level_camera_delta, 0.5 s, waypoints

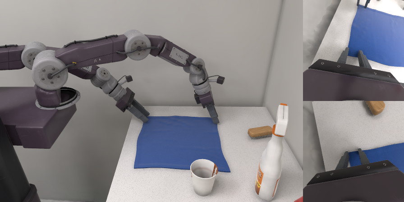R 244 601 885, 38 92 -4, -10 0 -99, 36. L -59 599 917, 67 74 -7, -11 0 -99, 36. Camera 1529, -3 49 87, 100 5 0

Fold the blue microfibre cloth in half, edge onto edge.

R498504485500500501472 L497504485500500501484
